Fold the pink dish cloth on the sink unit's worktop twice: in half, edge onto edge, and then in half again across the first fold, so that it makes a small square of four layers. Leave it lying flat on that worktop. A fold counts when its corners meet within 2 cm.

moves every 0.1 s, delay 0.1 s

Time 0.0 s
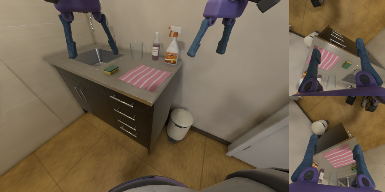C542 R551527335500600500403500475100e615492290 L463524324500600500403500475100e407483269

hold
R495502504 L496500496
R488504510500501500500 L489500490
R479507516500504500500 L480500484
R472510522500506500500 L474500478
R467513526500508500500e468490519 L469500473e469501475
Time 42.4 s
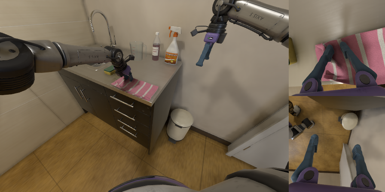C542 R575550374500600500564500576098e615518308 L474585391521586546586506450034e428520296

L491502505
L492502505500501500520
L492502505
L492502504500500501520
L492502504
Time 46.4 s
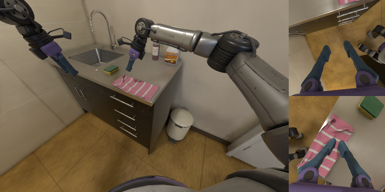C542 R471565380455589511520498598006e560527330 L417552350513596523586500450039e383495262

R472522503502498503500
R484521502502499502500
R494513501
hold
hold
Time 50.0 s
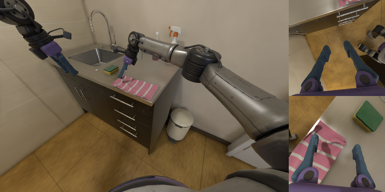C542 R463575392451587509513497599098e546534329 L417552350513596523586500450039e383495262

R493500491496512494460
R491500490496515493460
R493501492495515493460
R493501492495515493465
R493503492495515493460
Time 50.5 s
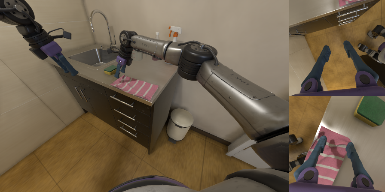C542 R459575387465593512538502592046e538530327 L417552350513597523586500450039e383495262

R493505492495515493463
R493507492495515494487
R494512493497510495500
R495516494499504497500
R497518497
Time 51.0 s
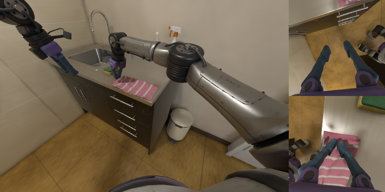C542 R456581383477597512557503582004e529531323 L417552350513596523586500450039e383495262

R499517499500500500500
R500512500
R500507500500500500513
R498502497
R496500494500500500527
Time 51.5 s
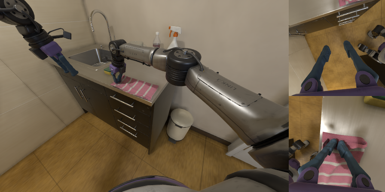C542 R455586382477597512557503582015e529533324 L417552350513596523586500450039e383495262

R496500495
R496501495499500500513
R495501493
R496501493500500500514
R495501494
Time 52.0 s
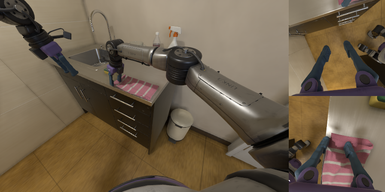C542 R453585379477597512557503582057e530532324 L417552350513596523586500450039e383495262

R496501495
R497500496
R499498498
R500493500
R500486500
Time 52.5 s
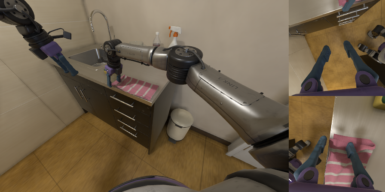C542 R452584377477597512557503582057e530531324 L417552350513596523586500450039e383495262

R500478500
R500474500
R500483500
R500495500
hold
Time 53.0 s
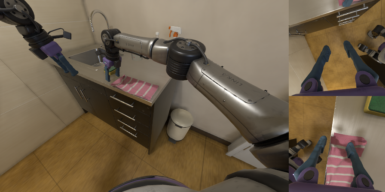C542 R452575377477597512557503582057e529527323 L417552350513596523586500450039e383495262

hold
R509492500
R520484501499500499504 L501500501
R533479502e534482508 L508501507
R540479502499500499508 L515504515
R546481502498500498500 L523506523502500499500
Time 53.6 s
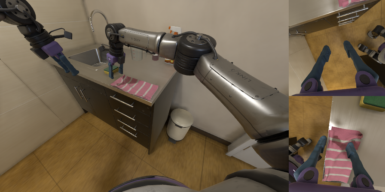C542 R463568378478597512557503582063e543521326 L419552352513597523586500450039e386495266

R548484502498500497504 L530507528503500498500
R549485502498500497500 L533508532503500498500
R550487502498500496505 L534509533504500498500
R551489503498500496500 L535510534505500498500
R550490502497500496505 L534511534505500497500
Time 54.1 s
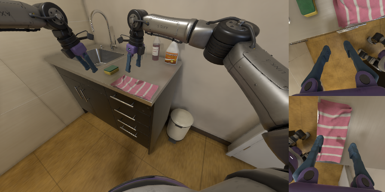C542 R489559379483598509558502582074e565516327 L436557369516595527586500449039e400501280

R550490502497500496500 L534514534505500497500
R550492502498500496505 L533517533505500498503
R551493502498500496500 L530522529505501498500
R551493503498500496504 L526526525504501498500
R550493503498500496500 L516526517503500499500
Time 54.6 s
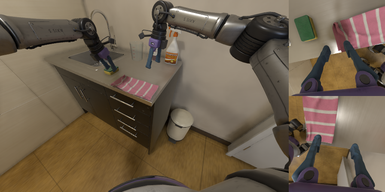C542 R517555380490599506558501582088e583515324 L454567386521592534586499448042e417514292

R551494502498500496504 L508523509
R551494502498500497500 L502513503
R550495502498500497504e523497490 L500504501
R550496502498500497500
R550496502498500497503
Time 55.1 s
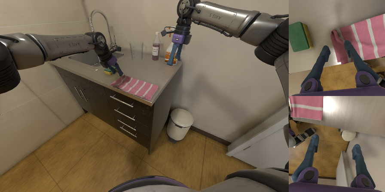C542 R545552381495600502558501582096e598514318 L457575390521591536586500449042e419518294

R549496503498500497500
R546497502499500497500
R537497501 L500500500
R527498501
R514499501499500499500
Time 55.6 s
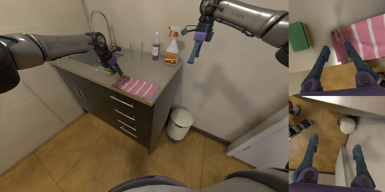C542 R569550382499600501558500582099e606516314 L457575390521591536586500449042e419518294

hold
R500500500
R500500500
L500502500
L500510500
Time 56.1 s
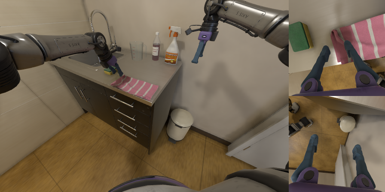C542 R572550383500600500558500582099e606516314 L457575390521591536586500449042e419518294

L499518501
L499521501
L500521500
L500517500
L500511500501500499491
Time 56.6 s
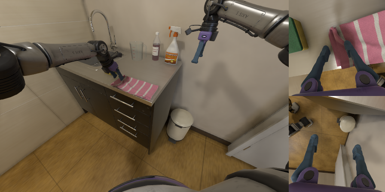C542 R572550383500600500558500582099e606516314 L457584390521591536586500449042e419523295

L502506499
L503506498500500500485
L503506498499500501500
L503505498499500501490
L505506497
